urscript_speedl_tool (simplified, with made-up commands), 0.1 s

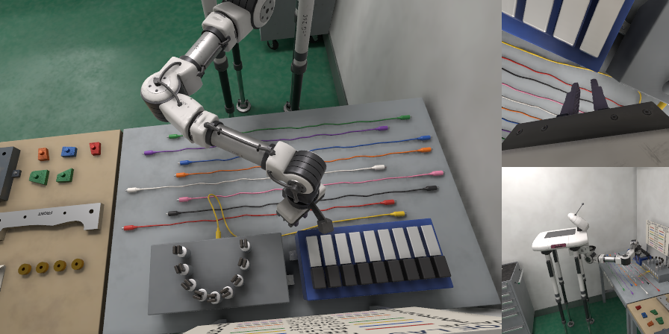R 76 731 168, 3 99 -16, -74 -8 -67, 22. Base. Camera 824, -6 92 39, 100 6 0

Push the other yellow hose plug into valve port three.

speedl(in_tool([0.181, -0.180, 0.005, 0.00, 0.04, -0.93]), a=5)
rq_move(205)
set_base([0.000, 0.000, 0.00])
